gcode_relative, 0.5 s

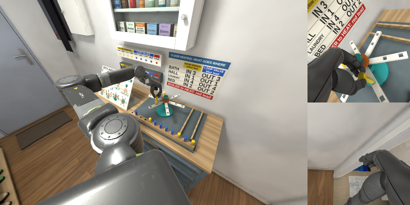R 539 -176 610, -1 0 -100, 100 0 -1, 96, tips 15 -12 123, 21 106 124, 4 106 125, -13 107 122, -28 104 102. L 287 591 208, 3 -5 -100, -100 -1 -3, 10, tips 16 -34 125, 25 -60 126, 7 -59 124, -10 -43 56, -22 -42 51. Base. Head 65 40. Camera 26 79 638, 32 69 -65, 90 -43 0

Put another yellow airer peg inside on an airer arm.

T2 G91 G1 X-0.5 Y0.5 Z-8.9 A-0.2 B0.0 C0.8 S0.0
T2 M100 (index) -0.5 1.1 -0.3
